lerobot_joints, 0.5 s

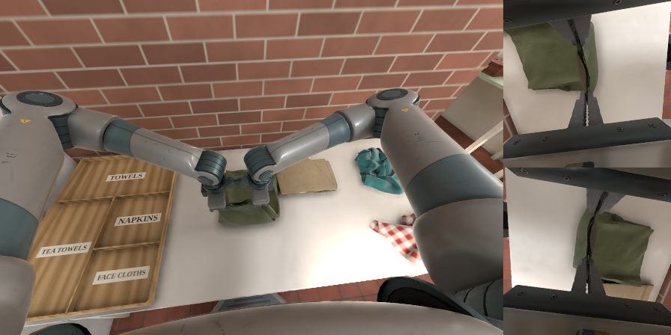R joints 84 24 -109 125 66 -78 15, 458 -64 958, 12 0 -99, 99 0 12, 5. L joints 89 22 -116 124 67 -71 18, 459 63 955, 11 0 -99, -99 0 -11, 5. Torso joints 848. Base. Head -7 51. Camera 132 -9 1568, 63 -7 -78, -11 -99 0
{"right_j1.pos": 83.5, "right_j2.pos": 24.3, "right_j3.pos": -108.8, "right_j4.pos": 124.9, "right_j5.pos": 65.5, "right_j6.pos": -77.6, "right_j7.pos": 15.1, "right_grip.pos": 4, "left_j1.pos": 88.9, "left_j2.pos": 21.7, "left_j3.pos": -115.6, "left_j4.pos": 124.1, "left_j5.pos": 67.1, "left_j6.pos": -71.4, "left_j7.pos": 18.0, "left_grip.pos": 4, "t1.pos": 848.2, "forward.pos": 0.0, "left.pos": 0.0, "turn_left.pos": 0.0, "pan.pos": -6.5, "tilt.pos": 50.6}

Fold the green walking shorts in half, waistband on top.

{"right_j1.pos": 88.3, "right_j2.pos": 24.5, "right_j3.pos": -105.2, "right_j4.pos": 111.4, "right_j5.pos": 79.3, "right_j6.pos": -75.7, "right_j7.pos": -1.3, "right_grip.pos": 2, "left_j1.pos": 93.6, "left_j2.pos": 22.4, "left_j3.pos": -112.5, "left_j4.pos": 110.3, "left_j5.pos": 82.5, "left_j6.pos": -69.1, "left_j7.pos": -0.7, "left_grip.pos": 4, "t1.pos": 846.5, "forward.pos": 0.1, "left.pos": 0.2, "turn_left.pos": 0.0, "pan.pos": -6.5, "tilt.pos": 50.6}
